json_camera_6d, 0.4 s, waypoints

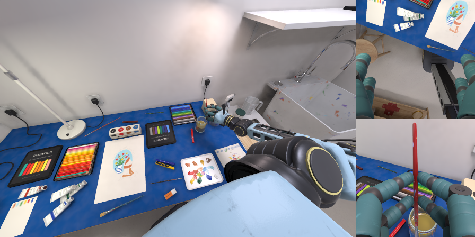R 172 -48 705, -58 -41 70, 80 -46 40, 3, tips 19 -10 131, 19 9 131, -19 10 131, -19 -10 131. L -503 76 207, 0 66 75, 83 -42 37, 112, tips 19 66 131, 19 -66 131, -19 -66 131, -19 66 131. Base. Head -34 49. Camera 731, 0 -66 -75
{"right": {"position": [0.172, -0.048, 0.705], "rotation": [-0.158, -0.792, -0.590, 0.796, -0.456, 0.398], "gripper": 0.003, "thumb": [0.019, -0.010, 0.131], "index": [0.019, 0.009, 0.131], "middle": [-0.019, 0.010, 0.131], "ring": [-0.019, -0.010, 0.131]}, "left": {"position": [-0.503, 0.076, 0.207], "rotation": [-0.564, -0.621, 0.545, 0.826, -0.424, 0.371], "gripper": 0.112, "thumb": [0.019, 0.066, 0.131], "index": [0.019, -0.066, 0.131], "middle": [-0.019, -0.066, 0.131], "ring": [-0.019, 0.066, 0.131]}, "base": [0.000, 0.000, 0.000], "head": [-0.599, 0.852]}

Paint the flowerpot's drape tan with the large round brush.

{"right": {"position": [0.173, -0.031, 0.705], "rotation": [-0.211, -0.844, -0.492, 0.818, -0.428, 0.384], "gripper": 0.000, "thumb": [0.019, -0.006, 0.130], "index": [0.019, 0.004, 0.129], "middle": [-0.019, 0.006, 0.130], "ring": [-0.019, -0.005, 0.130]}, "left": {"position": [-0.503, 0.076, 0.208], "rotation": [-0.564, -0.622, 0.544, 0.826, -0.425, 0.370], "gripper": 0.112, "thumb": [0.019, 0.066, 0.131], "index": [0.019, -0.066, 0.131], "middle": [-0.019, -0.066, 0.131], "ring": [-0.019, 0.066, 0.131]}, "base": [0.000, 0.000, 0.000], "head": [-0.598, 0.852]}
